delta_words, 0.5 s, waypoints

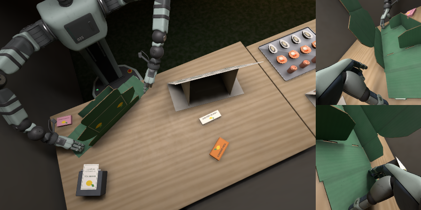R -521 939 142, 4 100 -2, 94 -4 -33, 81, tips 13 -10 103, 18 89 104, 3 89 106, -10 91 102. L -119 867 461, -23 97 -4, 18 8 98, 61, tips 13 10 103, 13 -89 104, 5 -37 62, -9 -34 56. Base. Camera 1732, -6 93 36, 100 6 0

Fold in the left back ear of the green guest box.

R down 13 away 2 tipaway 1 tipright 1 close 8t502518504i500499500m500497500r499501499 L left 4 down 50 near 6 tipnear 1 cw 2 tipleft 8t500500500i500501500m500500500r500500500 B500500500
